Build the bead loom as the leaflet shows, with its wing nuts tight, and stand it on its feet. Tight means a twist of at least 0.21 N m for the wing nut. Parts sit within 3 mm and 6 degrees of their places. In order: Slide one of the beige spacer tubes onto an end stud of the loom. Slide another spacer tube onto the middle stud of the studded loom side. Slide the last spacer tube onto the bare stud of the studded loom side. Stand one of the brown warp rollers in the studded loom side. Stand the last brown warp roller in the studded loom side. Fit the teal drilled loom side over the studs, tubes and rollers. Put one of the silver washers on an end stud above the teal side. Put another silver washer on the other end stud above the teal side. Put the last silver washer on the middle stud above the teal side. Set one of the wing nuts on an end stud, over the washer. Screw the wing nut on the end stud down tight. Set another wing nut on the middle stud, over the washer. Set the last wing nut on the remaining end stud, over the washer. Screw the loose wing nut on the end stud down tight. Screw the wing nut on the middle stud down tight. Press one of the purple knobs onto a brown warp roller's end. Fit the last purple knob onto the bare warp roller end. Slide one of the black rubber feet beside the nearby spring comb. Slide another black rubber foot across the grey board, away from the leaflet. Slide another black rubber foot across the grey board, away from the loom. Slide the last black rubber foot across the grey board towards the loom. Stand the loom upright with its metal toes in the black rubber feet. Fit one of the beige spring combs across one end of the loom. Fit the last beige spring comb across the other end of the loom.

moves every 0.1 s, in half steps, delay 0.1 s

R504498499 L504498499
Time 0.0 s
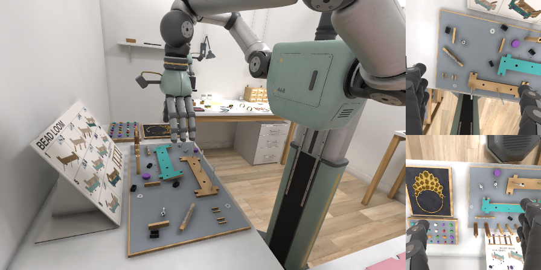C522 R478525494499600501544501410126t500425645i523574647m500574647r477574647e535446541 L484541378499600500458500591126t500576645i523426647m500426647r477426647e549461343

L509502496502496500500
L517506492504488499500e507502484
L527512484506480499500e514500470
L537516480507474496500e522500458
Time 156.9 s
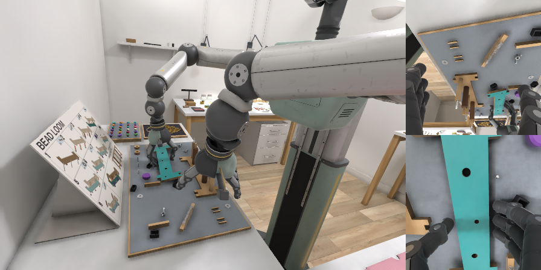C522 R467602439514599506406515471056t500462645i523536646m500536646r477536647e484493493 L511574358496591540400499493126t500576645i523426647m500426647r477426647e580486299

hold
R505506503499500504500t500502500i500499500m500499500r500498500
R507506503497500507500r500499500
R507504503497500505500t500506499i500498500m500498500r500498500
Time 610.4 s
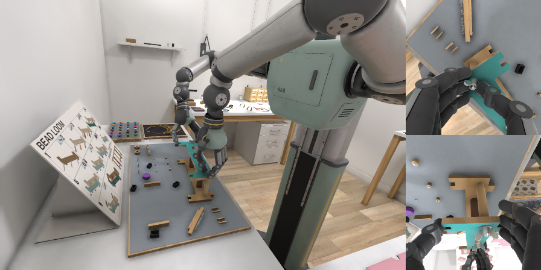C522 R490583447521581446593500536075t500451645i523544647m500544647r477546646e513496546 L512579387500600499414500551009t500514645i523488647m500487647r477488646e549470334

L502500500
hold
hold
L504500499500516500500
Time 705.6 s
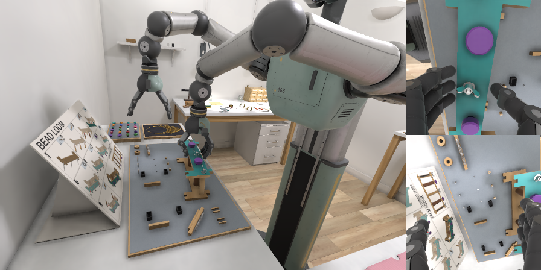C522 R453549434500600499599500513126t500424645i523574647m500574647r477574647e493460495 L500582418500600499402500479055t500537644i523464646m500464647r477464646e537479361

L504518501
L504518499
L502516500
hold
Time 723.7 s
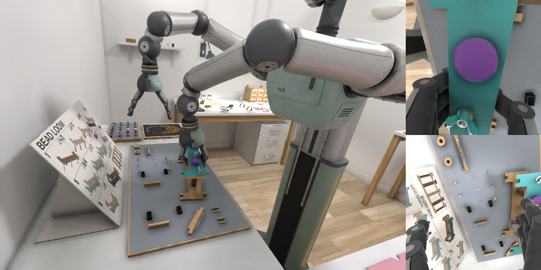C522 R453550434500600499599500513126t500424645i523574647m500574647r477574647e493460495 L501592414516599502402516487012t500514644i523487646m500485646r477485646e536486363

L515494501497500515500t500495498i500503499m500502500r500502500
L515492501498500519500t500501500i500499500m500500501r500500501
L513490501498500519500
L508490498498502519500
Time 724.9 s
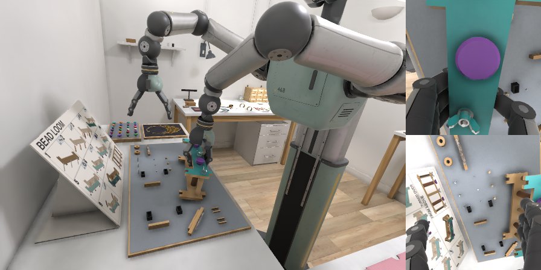C522 R453550434500600499599500513126t500424645i523574647m500574647r477574647e493460495 L502590413487599498401487489014t500517645i523486646m500486647r477485647e538481356

hold
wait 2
L495496497499502513500
L487496495496504521500
L482496494497504523500
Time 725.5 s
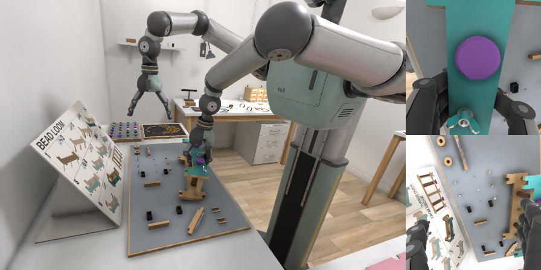C522 R453550434500600499599500513126t500424645i523574647m500574647r477574647e493460495 L500590413482598498402482490015t500518645i523486646m500485647r477485647e538480355

L482496494497504523500
L481498490497506523500m500501499r500502499
L483500487497506523500
L484502485497504523500r500503499
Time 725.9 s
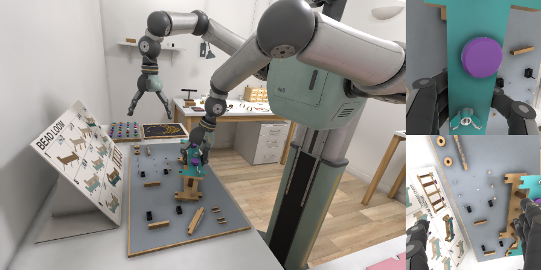C522 R454549435500600499599501513126t500424645i523574647m500574647r477574647e493460495 L495589412467594498406467494017t500519646i523485647m500485647r477483647e539479354

L487504487497504523500
L489506488495506524500
L491508488495504524500
L497508488497504523500
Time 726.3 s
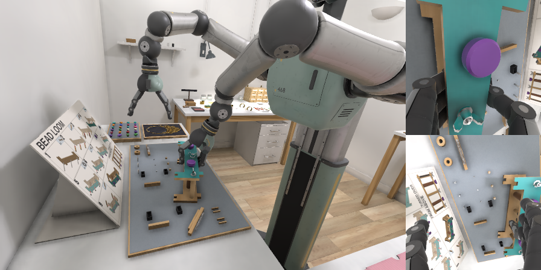C522 R454549435500600499599501513126t500424645i523574647m500574647r477574647e493460495 L492589411452588498413452497014t500518645i523485647m500486646r477485647e539480353

L504510489497502525500
L510512492496502528500
L515514493495502526500e492530512
L513512493496502517500
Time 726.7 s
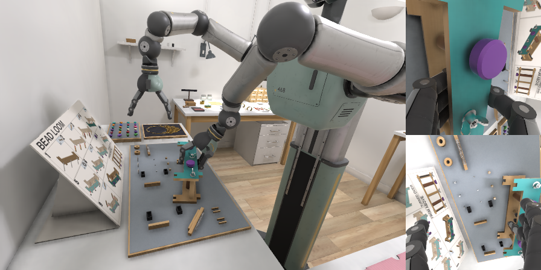C522 R453550435500600499599500513126t500424645i523574647m500574647r477574647e493460495 L492589411437577499423437498017t500520646i523486647m500486646r477486646e538483354

L510512492
hold
hold
Lt500491498
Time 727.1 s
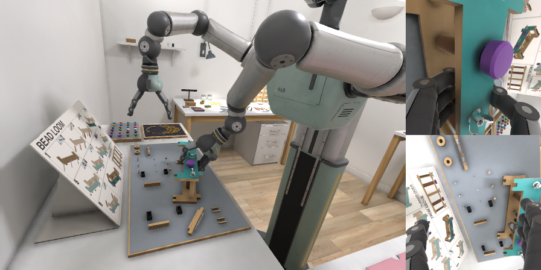C522 R454549435500600499599501513126t500424645i523574647m500574647r477574647e493460495 L493589410432574499427432497021t500524647i523486647m500486646r477486646e538484354

L503502495495500497500t500497498i500495500m500495500r500494500
L500482500495494497500t500501498i500491500m500491500r500491500
L498474500495494495500t500504499i500489500m500489500r500488500
L499480504498498490500
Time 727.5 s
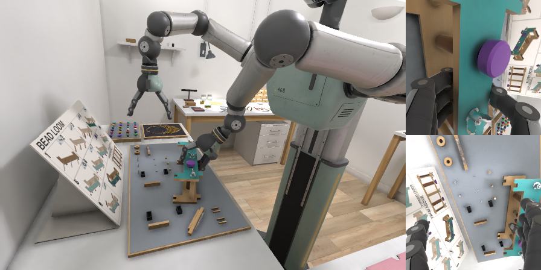C522 R453550434500600499599500513126t500424645i523574647m500574647r477574647e493460495 L492587410434575496426433495026t500523645i523480647m500480646r477479647e537483356

L501492504500500482500m500494500
L502500502501500477500t500502500r500497500
L502504502503500477500r500499500
L502506502503500475500
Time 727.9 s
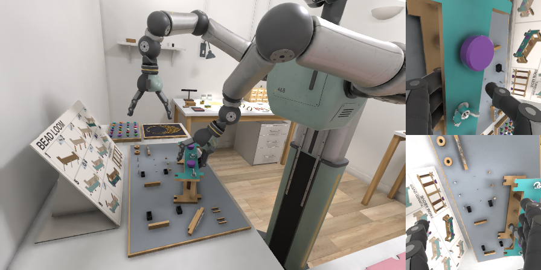C522 R454549434500600499599501513126t500424645i523574647m500574647r477574647e493460495 L492586410442582495419442495035t500527645i523474647m500474646r477473647e538481354

L502508502502500473500
L504506501502500473500m500498501
L504506501502500473500m500498501r500500501
L504504499502500473500
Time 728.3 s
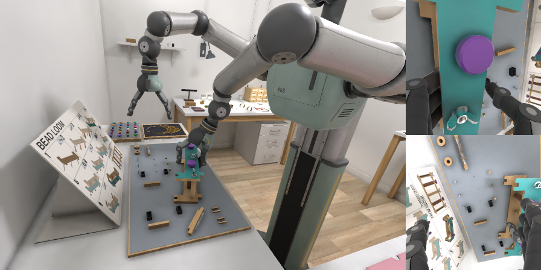C522 R453550434500600499599500513126t500424645i523574647m500574647r477574647e493460495 L492589411462592497408461494036t500528645i523474647m500474646r477474646e538482352

L504504499502500473500r500499500
L505504497503500475500m500499500
L505504497503500475500
L505504497502500473500
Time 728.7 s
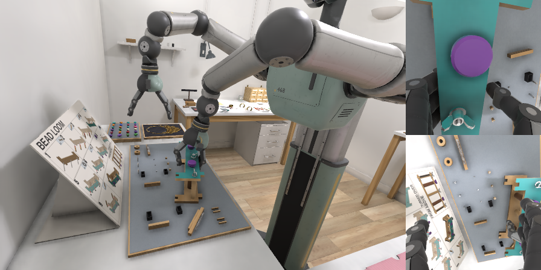C522 R453550435500600499599500513126t500424645i523574647m500574647r477574647e493460495 L493590411478598498403478494035t500528645i523474647m500475646r477474646e538484353

L504502499502500471500
L506502499502500471500
L506504499502500471500
L507504503500500471500
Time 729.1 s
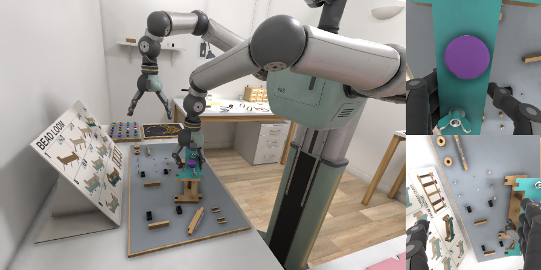C522 R453549434500600499599501513126t500424645i523574647m500574647r477574647e493460495 L495591411502600500400502494036t500528645i523474647m500474646r477474646e536487359

L504502507500500471500
L503502514502500471500r500501500
L503502516504500479500m500501500
L502500510502500489500
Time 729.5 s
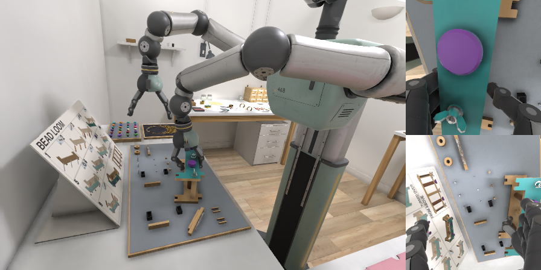C522 R453550434500600499599501513126t500424645i523574647m500574647r477574647e493460495 L496592413523597501403523494037t500528645i523473647m500473646r477473646e535491371

hold
hold
hold
hold
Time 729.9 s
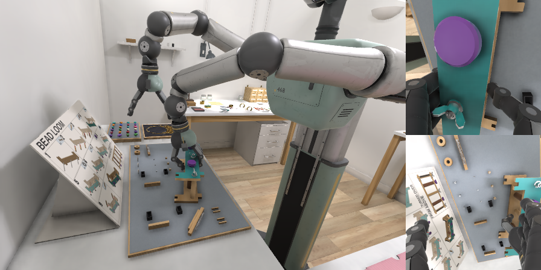C522 R454549434500600499599501513126t500424645i523574647m500574647r477574647e493460495 L496592414526597502404526494036t500528645i523473647m500474646r477474646e535491373

L513494501t500498500i500502500m500502500r500501500
L521492504t500494500i500505500m500505500r500505500
L517492502t500491500i500508500m500508500r500508500
L508496498500498500500t500494500i500510500m500510500r500510500
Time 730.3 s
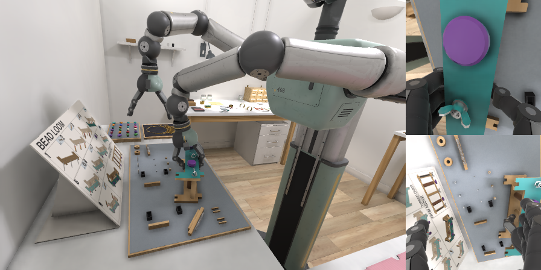C522 R453550434500600499599500513126t500424645i523574647m500574647r477574647e493460495 L498591414526597502404526494031t500525645i523476647m500476647r477476646e535490371

Lt500494500i500505500m500505500r500504500
Lt500495500i500505500m500505500r500505500
Lt500497499i500501500m500501500r500501500
Lt500493498i500504499m500503499r500503499
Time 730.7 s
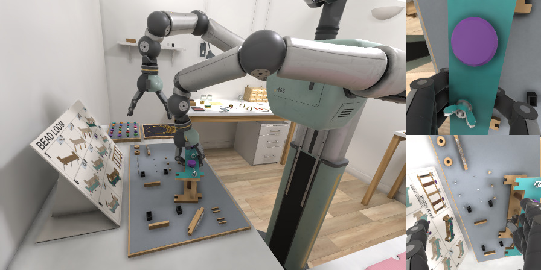C522 R453550434500600499599500513126t500424645i523574647m500574647r477574647e493460495 L499591414526597502404526493018t500519645i523483647m500483647r477483646e535490371

Lt500499500i500502500m500501500r500502500
Lt500497499m500502500r500501500
Lt500494498i500503499m500504499r500503499
Lt500492497i500504498m500505498
Lt500494498
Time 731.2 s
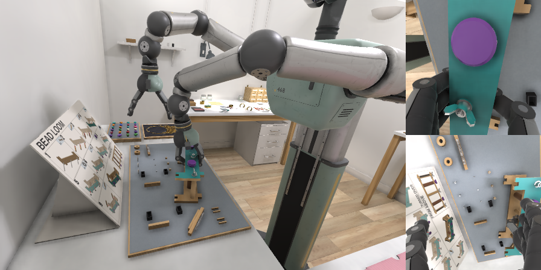C522 R453549434500600499599500513126t500424645i523574647m500574647r477574647e493460495 L498591414525597502404525493010t500513643i523486646m500486646r477485646e535490371

L508500500499502504500t500498500i500502500m500502500r500502500
L513498501500502510500i500501500m500501500
L516494500501500514500
L518492500502498518500
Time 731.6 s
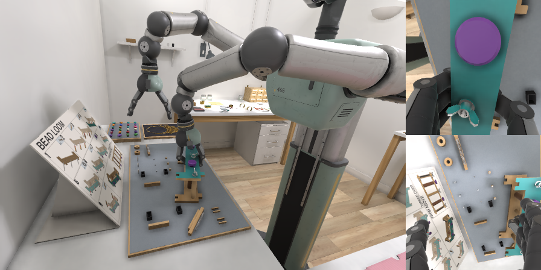C522 R453550435500600499599500513126t500424645i523574647m500574647r477574647e493460495 L499591414520598500402520494010t500513644i523487646m500486646r477487646e535489368

L520490500501500522500t500502501i500499501m500500501r500498501
L521492502499500525500
L521492502500498527500e508484463
L521492502502500526500e509484467
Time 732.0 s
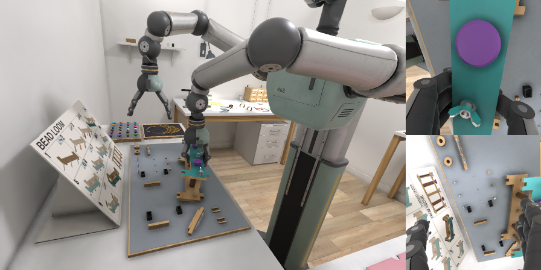C522 R453549434500600499599500513126t500424645i523574647m500574647r477574647e493460495 L503590414501600498400501493013t500516645i523486647m500485647r477486647e537485358

L523494501502500526500m500500499
L522496499500500527500
L522496499499500525500
L523498501499500523500m500501500
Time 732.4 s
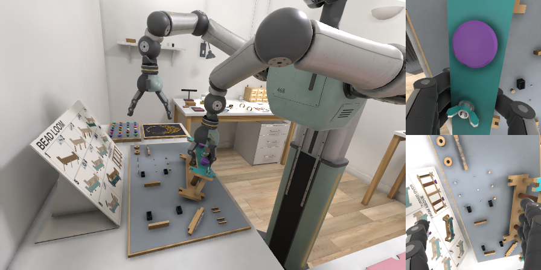C522 R453549434500600499599500513126t500424645i523574647m500574647r477574647e493460495 L506589415482598498402481494014t500516645i523486647m500485646r477485647e538483353

L516498500500500516500
L508498500500500508500
hold
hold
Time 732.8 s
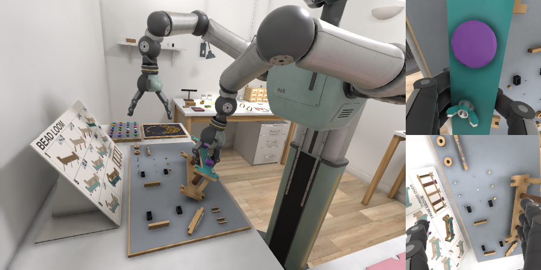C522 R453550435500600499599500513126t500424645i523574647m500574647r477574647e493460495 L508589415474597498404474494014t500516645i523486647m500485647r477485647e538483353

L502496498
L502492498
L502488498
L500486498
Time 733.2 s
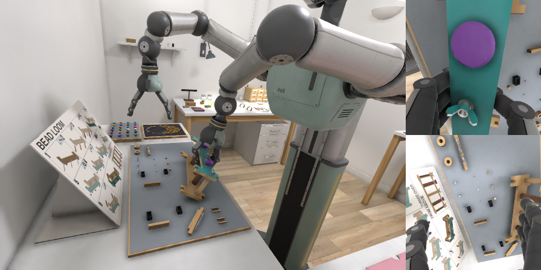C522 R453550434500600499599500513126t500424645i523574647m500574647r477574647e493460495 L508588415474597498404474494014t500517645i523485647m500485647r477485647e538483353

L500488498
Lr500502499
hold
hold
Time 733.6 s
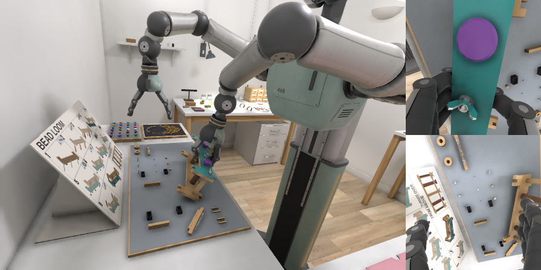C522 R453550434500600499599500513126t500424645i523574647m500574647r477574647e493460495 L507587414474597498404474494016t500517645i523484647m500484647r477484647e539482353

hold
hold
hold
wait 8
L504492499498500500500
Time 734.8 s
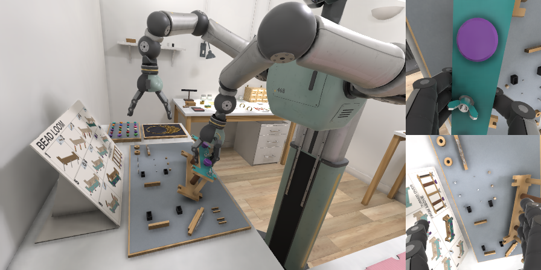C522 R453550434500600499599500513126t500424645i523574647m500574647r477574647e493460495 L507587414474597498404474494016t500517645i523484647m500484647r477484647e539482353

L502488500
L500484500498500500500t500497499
L496484499m500503499
L489488498
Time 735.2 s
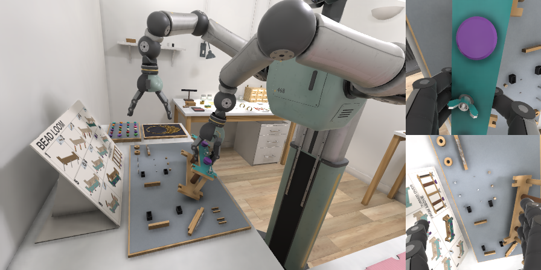C522 R453550434500600499599500513126t500424645i523574647m500574647r477574647e493460495 L507585414474597496404474494016t500517645i523484648m500483647r477484647e539480353

L483490498i500503499m500504499
L479492498t500497499i500504498r500503499
L479496496
L487496497
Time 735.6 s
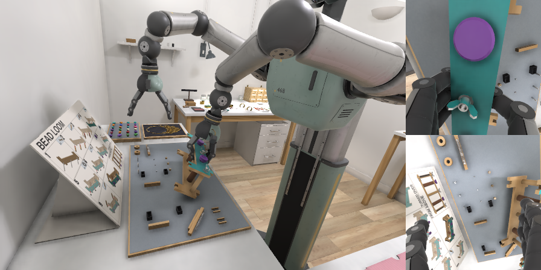C522 R453550434500600499599500513126t500424645i523574647m500574647r477574647e493460495 L502584414475597496404474494014t500515644i523484647m500484647r477484647e539480354

Lt500497500i500504499m500504499
hold
hold
hold
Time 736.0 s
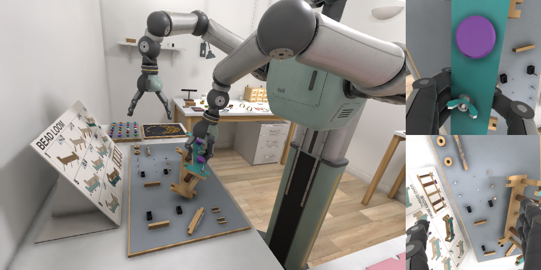C522 R453550434500600499599500513126t500424645i523574647m500574647r477574647e493460495 L501584414475597496404474494012t500514645i523484647m500485647r477485646e539480354

Lr500502500
Lt500499500i500503499m500502500
hold
hold
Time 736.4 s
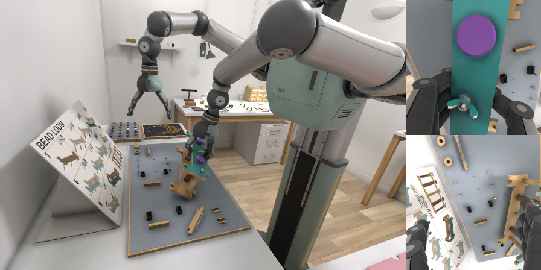C522 R453550434500600499599500513126t500424645i523574647m500574647r477574647e493460495 L501584414475597496404474494012t500515645i523484648m500485647r477485647e539480354

hold
hold
hold
Lt500499500
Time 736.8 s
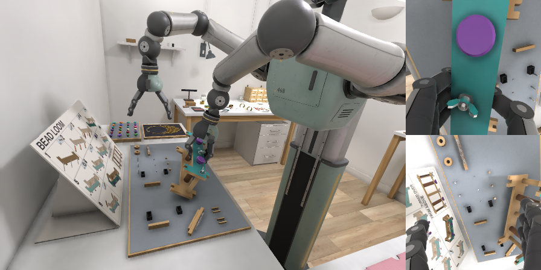C522 R453550434500600499599500513126t500424645i523574647m500574647r477574647e493460495 L501584414475597496404474494012t500515645i523484648m500485647r477485647e539480354

hold
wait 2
L498496498
L489494498
L483494496m500502499
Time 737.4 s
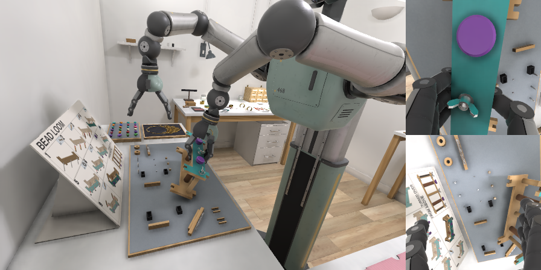C522 R453550434500600499599500513126t500424645i523574647m500574647r477574647e493460495 L500584414475597496404474494013t500516645i523484648m500485647r477485647e539480354

L476494495r500501500
L472496494
L470496492
L472498492
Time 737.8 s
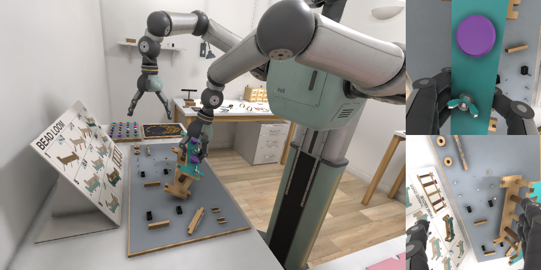C522 R453550434500600499599500513126t500424645i523574647m500574647r477574647e493460495 L495584413475597496404474494013t500516645i523483648m500485647r477484647e538480354

L474500493
L480502494
L487504495
L495508497502500502500
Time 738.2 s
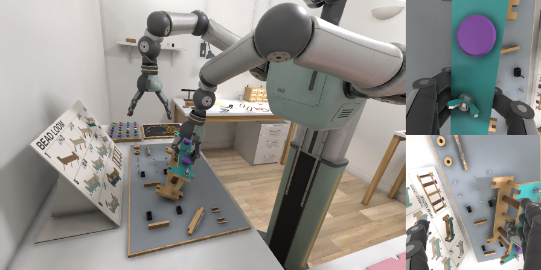C522 R453550434500600499599500513126t500424645i523574647m500574647r477574647e493460495 L488585411475597496403475494015t500516645i523483648m500484647r477485647e538482355

L502510500
L504510499502500502500
L503512497
hold
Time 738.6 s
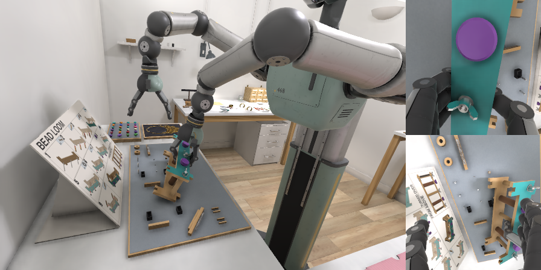C522 R453549434500600499599501513126t500424645i523574647m500574647r477574647e493460495 L488587412474597497404474494013t500515645i523484647m500485647r477484647e538484355

Lt500500499i500501499m500501499
L502498500
Lm500501500
hold
